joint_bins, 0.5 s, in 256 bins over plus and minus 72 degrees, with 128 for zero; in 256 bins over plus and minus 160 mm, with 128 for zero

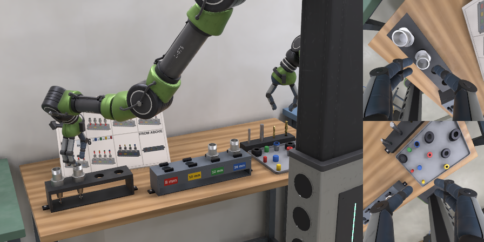R joints 24 -4 115 38 -96 117, 446 -307 1053, 0 0 -100, -66 -75 0, 43, tips 0 -31 146, 12 29 147, -12 29 147. L joints 31 30 58 40 -85 93, 603 456 980, 0 0 -100, 60 -80 0, 42, tips 0 30 145, 12 -29 146, -12 -30 147. Torso joints 821. Base. Camera -957 954 1690, 81 -47 -35, -51 -86 -3

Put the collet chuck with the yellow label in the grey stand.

128 128 128 128 128 128 87 128 128 128 128 128 128 128 128 128 128 130 118 129 134 123 74 128 126 128 128 130 127 128 131 128 128 128 128 128
